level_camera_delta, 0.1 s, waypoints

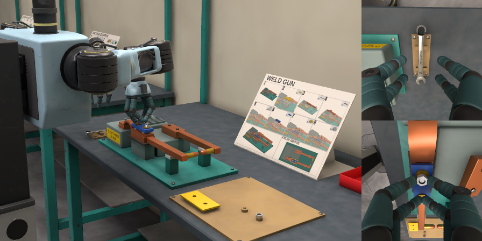R -136 479 1697, 9 99 -14, 83 0 56, 13, tips 19 -14 131, 19 15 131, -19 7 128, -19 -6 128. L -318 481 1945, 1 100 4, -54 -3 84, 49, tips 19 33 131, 19 -32 131, -19 -32 131, -19 33 131. Base. Camera 611, 0 27 96, 100 -1 0

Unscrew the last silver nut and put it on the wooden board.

R507500508500422500488t499504499i500491497m500500499r500500499 L500500500500500500499t500500500i500500500m500500500r500500500 B501500500
